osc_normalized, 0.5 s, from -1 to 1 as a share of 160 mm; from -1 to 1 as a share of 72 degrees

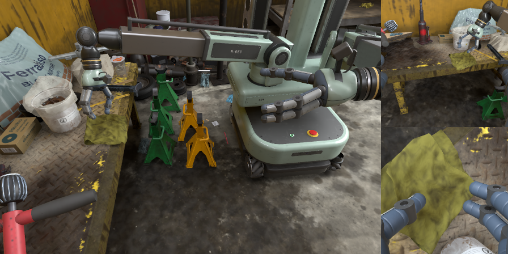R 270 -836 533, 42 -3 -91, 75 -56 36, 45, tips 0 -30 146, 12 35 147, -12 29 147. L 540 -370 759, -27 -95 -18, -96 28 0, 126, tips 0 75 145, 12 -74 147, -12 -74 147. Camera 916 -546 1024, -73 3 -68, 8 100 -4

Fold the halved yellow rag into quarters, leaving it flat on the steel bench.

[0.199, 0.016, -0.076, 0.161, -0.101, -0.481, 0.32, 0.000, -0.024, 0.003, 0.000, -0.043, 0.000, 0.000, 0.015, 0.003, 0.000, 0.000, 0.000, 0.000, 0.000, 0.000, -1.00, 0.000, 0.000, 0.000, 0.000, 0.000, 0.000, 0.000, 0.000, 0.000]
